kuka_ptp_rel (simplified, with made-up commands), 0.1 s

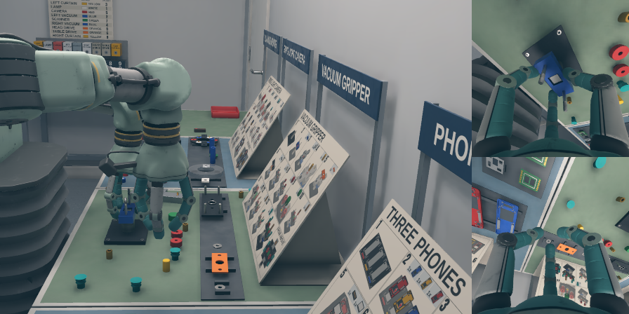R joints 120 48 -116 112 -102 97 124, 450 -254 151, -1 0 -100, 10 99 0, 27, tips 0 -21 147, 19 10 146, -19 10 146. L joints 77 20 -76 123 -137 129 54, 347 38 66, -8 -1 -100, 100 -4 -8, 46, tips 0 31 146, 26 -14 149, -30 -11 150. Torso joints 332. Base. Camera 504 -1087 523, 8 96 -28, 100 -7 4

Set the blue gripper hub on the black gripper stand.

R: GRIP(27.6)
L: GRIP(30.3)
